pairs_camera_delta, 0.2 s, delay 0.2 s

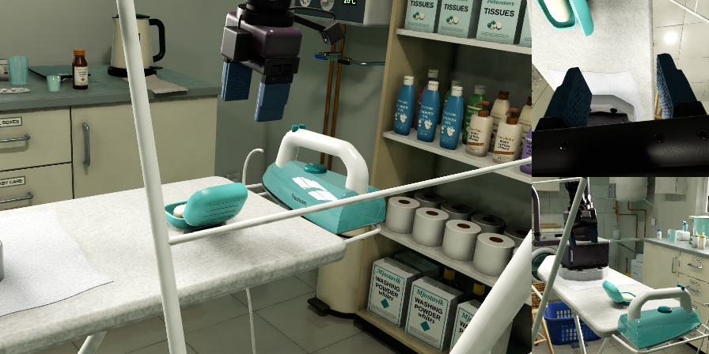R -18 -98 812, -16 89 42, 59 43 -69, 65. Camera 1272, 6 -95 -31

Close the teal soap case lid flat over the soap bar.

position x=-13 y=+42 z=+45 rotation rx=+7.9 ry=-1.4 rz=+5.8 grip=-17
